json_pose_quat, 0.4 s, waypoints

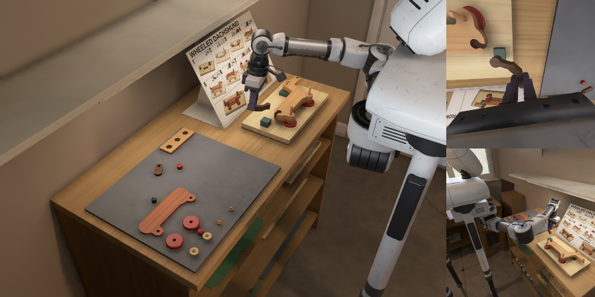R 677 -177 123, 4 13 -99, -24 96 12, 12. Base. Camera 88 900 956, 42 -64 -64, -84 -54 -1
{"arm": {"position": [0.677, -0.177, 0.123], "rotation": [0.026, -0.119, 0.991, 0.062], "gripper": 0.012}, "base": [0.000, 0.000, 0.000]}

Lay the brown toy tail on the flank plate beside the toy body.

{"arm": {"position": [0.653, -0.221, 0.107], "rotation": [0.028, -0.118, 0.991, 0.064], "gripper": 0.000}}
